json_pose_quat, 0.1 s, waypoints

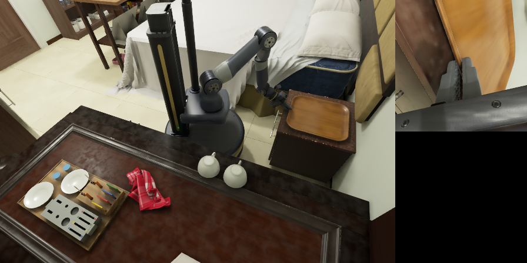R 568 60 23, 81 -29 -51, 48 -17 86, 7. Base. Camera 153 -998 996, -13 64 -75, 99 11 -8
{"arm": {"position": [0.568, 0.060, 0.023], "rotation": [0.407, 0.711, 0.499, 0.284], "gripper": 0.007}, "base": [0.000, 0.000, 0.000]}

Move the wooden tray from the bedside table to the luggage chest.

{"arm": {"position": [0.541, 0.069, 0.023], "rotation": [0.408, 0.713, 0.494, 0.286], "gripper": 0.000}}
